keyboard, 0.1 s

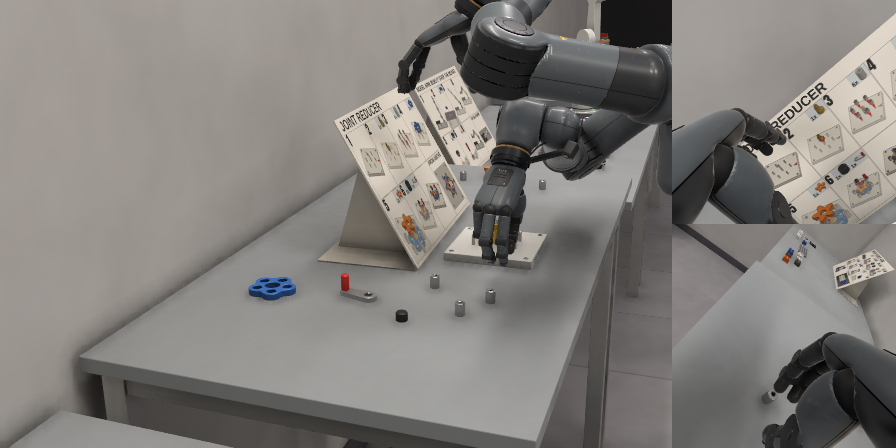R 256 477 1314, 1 100 0, -54 1 -84, 33, tips 16 22 123, 26 72 125, 6 72 124, -13 40 66. L 177 239 1524, 0 100 0, 91 0 -40, 96, tips 17 13 122, 29 -106 123, 6 -107 125, -18 -107 121. Camera 1373, -1 31 95, 100 3 0

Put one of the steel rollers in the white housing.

R> a5 f6 s7 x1
